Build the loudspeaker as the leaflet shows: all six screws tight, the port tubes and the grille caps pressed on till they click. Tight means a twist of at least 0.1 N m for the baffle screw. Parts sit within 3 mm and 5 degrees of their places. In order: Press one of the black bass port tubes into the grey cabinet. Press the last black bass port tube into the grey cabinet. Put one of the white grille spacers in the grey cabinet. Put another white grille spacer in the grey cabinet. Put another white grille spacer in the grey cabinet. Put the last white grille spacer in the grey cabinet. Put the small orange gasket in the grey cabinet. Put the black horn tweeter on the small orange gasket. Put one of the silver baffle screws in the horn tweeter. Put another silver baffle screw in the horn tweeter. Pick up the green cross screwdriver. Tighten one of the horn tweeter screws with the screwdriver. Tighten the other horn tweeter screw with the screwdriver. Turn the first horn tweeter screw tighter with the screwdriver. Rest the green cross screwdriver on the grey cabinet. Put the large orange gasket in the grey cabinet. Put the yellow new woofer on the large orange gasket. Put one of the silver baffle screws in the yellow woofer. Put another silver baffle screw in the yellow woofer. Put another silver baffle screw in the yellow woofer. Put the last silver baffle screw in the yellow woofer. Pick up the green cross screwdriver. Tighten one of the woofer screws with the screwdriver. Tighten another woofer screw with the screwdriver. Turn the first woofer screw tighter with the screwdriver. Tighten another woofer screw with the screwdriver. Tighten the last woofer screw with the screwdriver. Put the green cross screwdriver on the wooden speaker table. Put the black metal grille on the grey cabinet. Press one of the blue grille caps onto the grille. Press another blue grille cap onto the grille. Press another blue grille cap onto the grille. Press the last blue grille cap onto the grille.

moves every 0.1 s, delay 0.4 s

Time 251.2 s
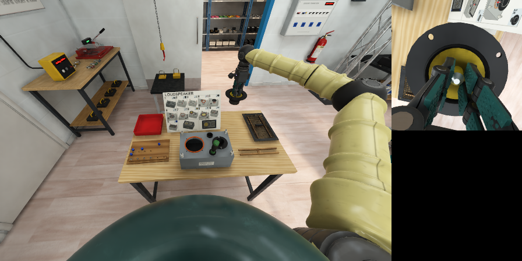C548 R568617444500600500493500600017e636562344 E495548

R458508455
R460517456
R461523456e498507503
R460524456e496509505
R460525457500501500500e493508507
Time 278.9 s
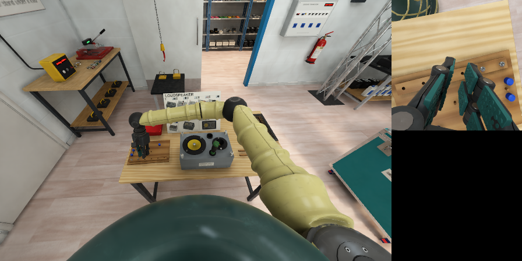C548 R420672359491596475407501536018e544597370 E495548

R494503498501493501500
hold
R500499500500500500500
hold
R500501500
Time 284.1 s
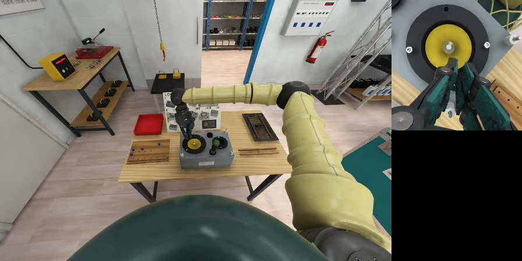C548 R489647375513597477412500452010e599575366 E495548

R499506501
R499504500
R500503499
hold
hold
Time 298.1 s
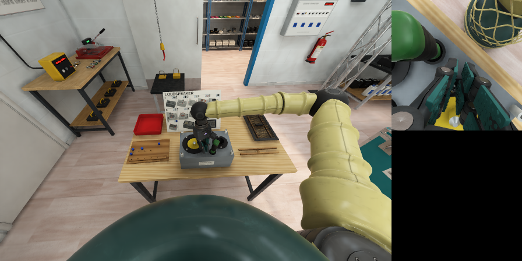C548 R513651355510598482413500452010e625576354 E495548

R500504499
R499501500
R499499500
hold
R500499499
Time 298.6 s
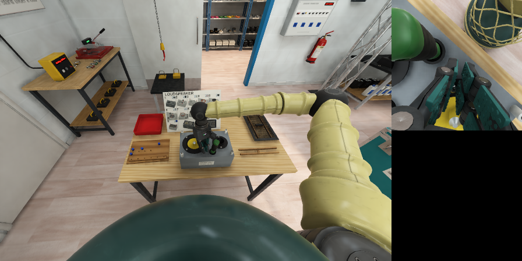C548 R513651355510598482413500452009e625576354 E495548

hold
hold
hold
R500496500
R500493500
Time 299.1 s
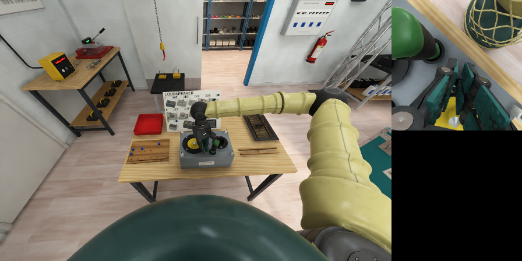C548 R513651355510598481413500452009e625575354 E495548

R500492500
R500492500e501500500
R500494499
R500497498
R501500498
hold
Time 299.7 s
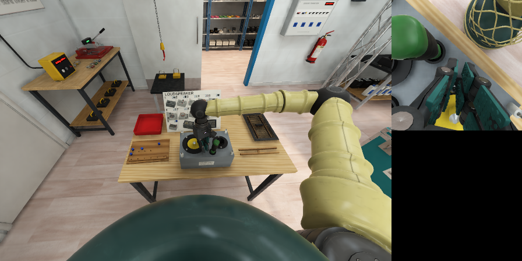C548 R513648355510598481413500452009e625574353 E495548

hold
hold
R498504501
R497509503
R498509502
R500506501
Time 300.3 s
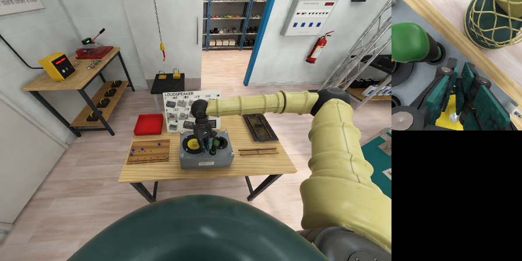C548 R513648354510598481413500452009e626575353 E495548

R500504499
R500503499
hold
hold
hold
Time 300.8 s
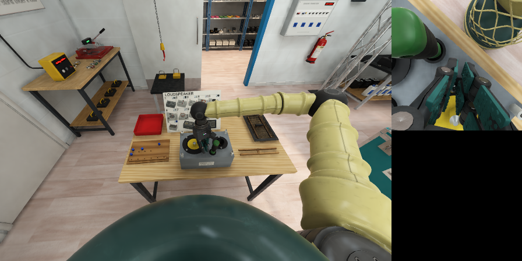C548 R513651355510598481413500452009e625576353 E495548

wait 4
R500501500
R500502500
R500503500
hold
R500504500
R500505500
R500506500
hold
R500507500
hold
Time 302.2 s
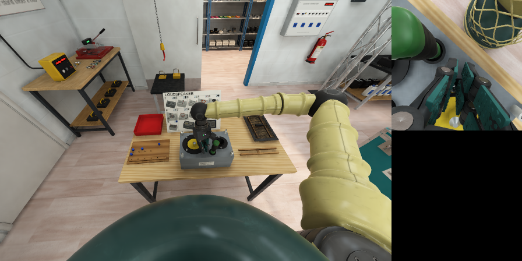C548 R513652355510598482413500452009e625576354 E495548

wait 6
R500507499
hold
hold
R501506500
hold
hold
R501507500
hold
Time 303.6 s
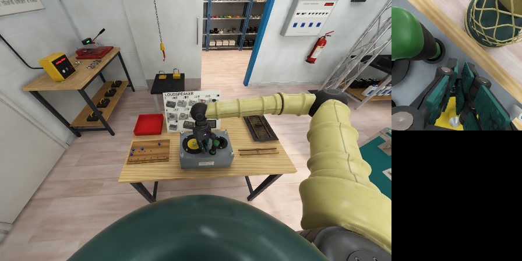C548 R513652355510598482413500452009e625576354 E495548

hold
hold
R501504500e498505502
R500500500e500504500
R500499500
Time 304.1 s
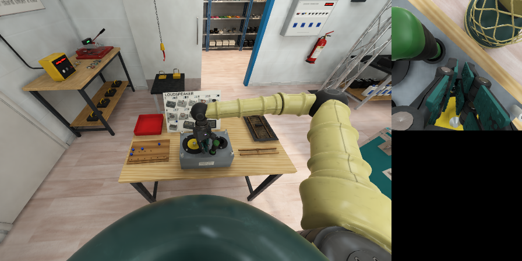C548 R513652355510598482413500451009e625576354 E495548

R500499500
R500499499
R499498500
R499499500
hold
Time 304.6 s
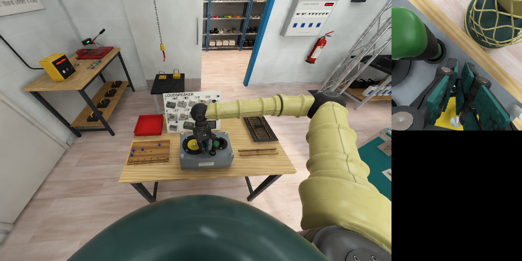C548 R513653355510598481412500452009e625578353 E495548

hold
R500501500
R500502500
hold
hold
hold
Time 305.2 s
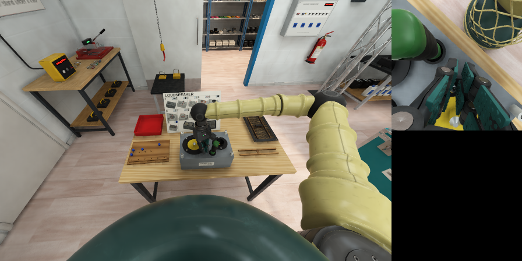C548 R513653355510598481413500452009e625578353 E495548

R499500500500500500514
R499500500500500500506
hold
hold
hold
R500499499
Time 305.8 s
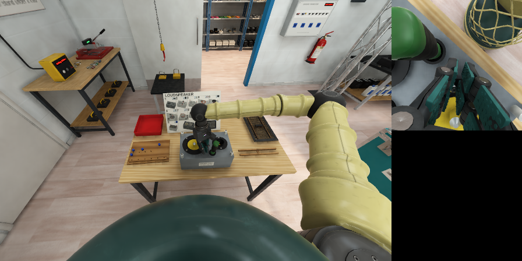C548 R513653355510598481413500452010e625578353 E495548

R500498500
hold
hold
hold
R500500499500500500484
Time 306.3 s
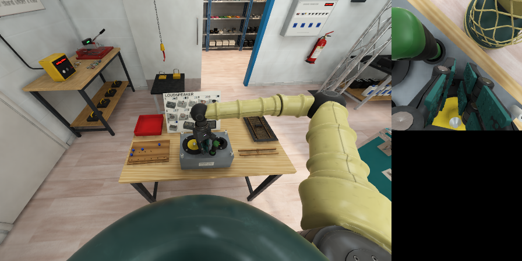C548 R513653355510598481413500452015e625578353 E495548

hold
hold
R499500500
hold
hold
hold
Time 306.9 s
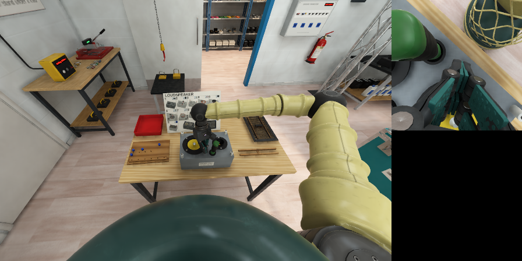C548 R513653355510598481413500452000e625578353 E495548

hold
R500497500
R500494500
R500491500
R499491499
R500493499
R500496499
R500498499
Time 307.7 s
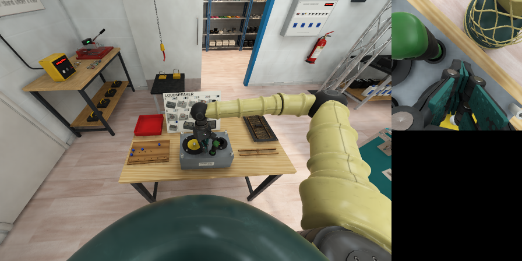C548 R513651355510598481413500452000e625577353 E495548

R500499499
hold
hold
R498498499500500500523
R496497499e497501502
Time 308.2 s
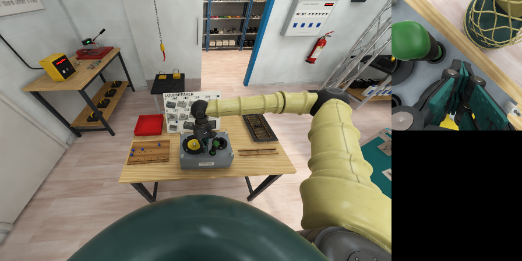C548 R513649354510598481413500452000e626575353 E495548

Re497502502
R499500499
hold
hold
hold
hold
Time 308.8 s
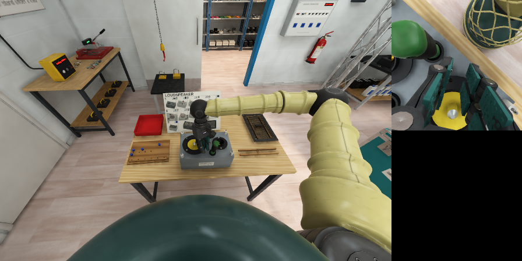C548 R512648354510598481413500452023e625575353 E495548

R499500499502506501493
R499502497505513502500
R500504495509522503500e513503492
R500505494512528503500
R500505494514531502500
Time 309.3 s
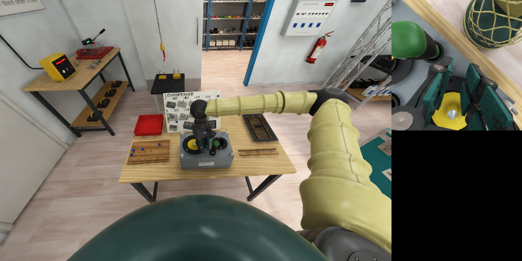C548 R512648354510598481412500452023e625575353 E495548

R499504494515532501500
R499504494514531500500
R500505494513529498500
R501504496510523497500
R500502497506516498500
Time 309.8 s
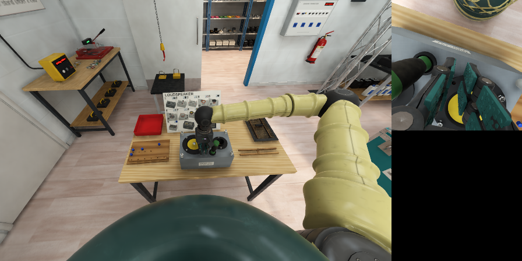C548 R512650351501600499400501497016e630574350 E495548

R500500498503508499500
hold
R499500500
hold
R499501500
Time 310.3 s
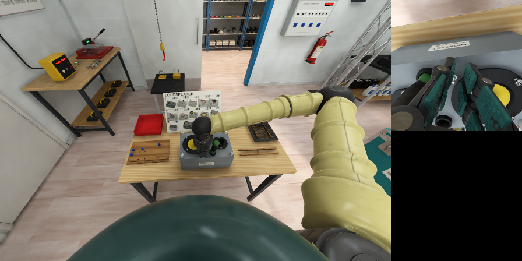C548 R512651349506599515408500538016e627572352 E495548

R500504500
R500508500
R500509500
R500507500
R499505500
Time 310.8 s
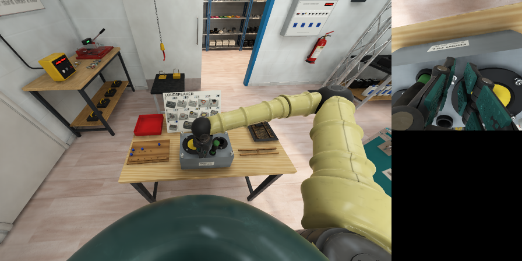C548 R512652349507599516408500539016e626572353 E495548

R499504499
R500503499e503523497
Re505524496
hold
hold
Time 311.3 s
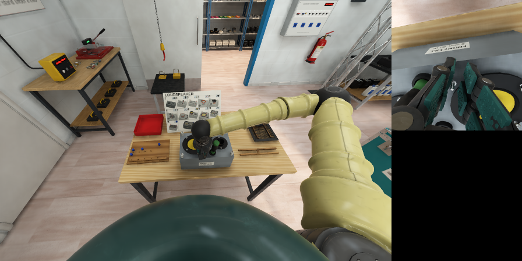C548 R512656349507599516408500539016e625574353 E495548

hold
hold
R499501500500500500484
hold
hold
